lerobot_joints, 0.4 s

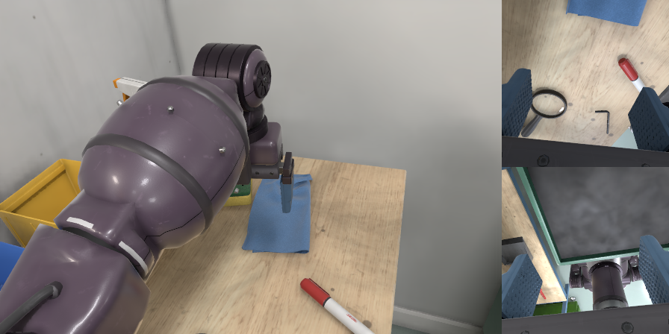R joints 104 38 -53 107 -87 109 -89, 566 17 1088, 0 0 -100, 0 -100 0, 94. L joints -40 77 71 113 96 -101 15, 373 614 1055, 1 0 -100, 19 -98 0, 94. Torso joints 155. Camera 14 433 1385, 74 35 -57, 36 -93 -11
{"right_j1.pos": 103.7, "right_j2.pos": 37.9, "right_j3.pos": -53.2, "right_j4.pos": 106.7, "right_j5.pos": -86.5, "right_j6.pos": 108.7, "right_j7.pos": -88.9, "right_grip.pos": 100, "left_j1.pos": -40.1, "left_j2.pos": 76.9, "left_j3.pos": 71.1, "left_j4.pos": 113.3, "left_j5.pos": 95.6, "left_j6.pos": -101.0, "left_j7.pos": 14.7, "left_grip.pos": 100, "t1.pos": 155.1}

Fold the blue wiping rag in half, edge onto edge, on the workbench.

{"right_j1.pos": 103.7, "right_j2.pos": 37.9, "right_j3.pos": -53.2, "right_j4.pos": 106.7, "right_j5.pos": -86.5, "right_j6.pos": 108.7, "right_j7.pos": -88.9, "right_grip.pos": 100, "left_j1.pos": -38.0, "left_j2.pos": 79.3, "left_j3.pos": 58.3, "left_j4.pos": 107.9, "left_j5.pos": 91.5, "left_j6.pos": -91.0, "left_j7.pos": 12.9, "left_grip.pos": 53, "t1.pos": 155.0}
